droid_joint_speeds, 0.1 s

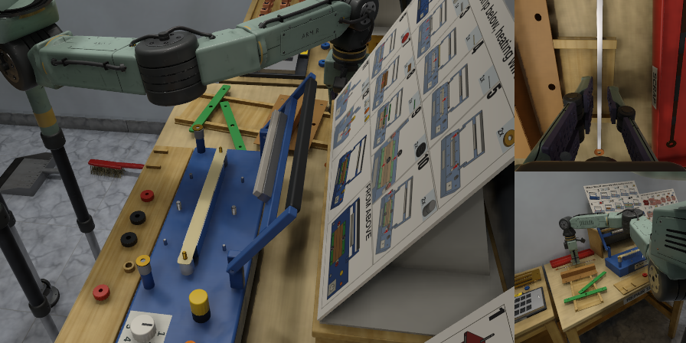R joints 30 101 -93 77 101 -89 -32, 821 93 40, 0 0 -100, 98 -18 0, 18. Torso joints 599. Base. Camera 793 -822 660, -13 76 -64, 99 14 -4

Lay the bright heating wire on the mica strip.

[0.01, -0.03, -0.01, 0.04, -0.03, 0.03, 0.03, 0.85, 0.000, 0.000, 0.000, 0.00]
